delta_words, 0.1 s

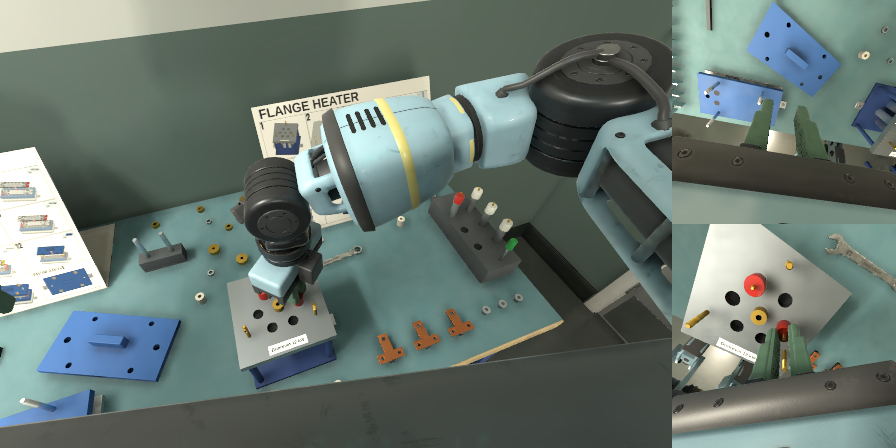R -65 456 239, 0 100 -1, 43 0 91, 12. L -431 362 170, 0 100 0, 94 0 34, 26. Base. Head -7 50. Camera 613, 0 77 64, 100 0 0

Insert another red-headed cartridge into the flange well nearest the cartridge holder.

R down 11 tipaway 0 L left 1 up 1 away 2 tipaway 0 B500500500
